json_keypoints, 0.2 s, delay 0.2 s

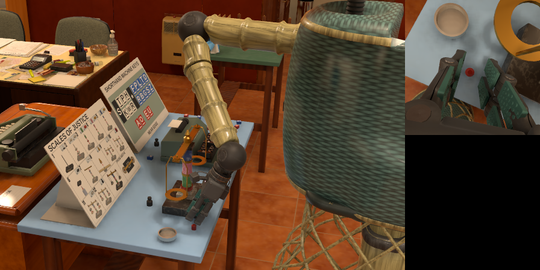R 430 94 58, 42 16 -90, 35 -94 0, 31. Base. Camera -140 1404 997, 35 -83 -42, -92 -40 3
{"arm": {"points": [379.6, 75.1, 165.5, 420.7, 117.8, 58.0, 438.8, 69.7, 58.1]}, "base": [0.0, 0.0, 0.000]}

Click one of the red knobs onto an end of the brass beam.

{"arm": {"points": [391.8, 79.8, 137.3, 432.8, 122.5, 29.8, 450.9, 74.4, 29.9]}}
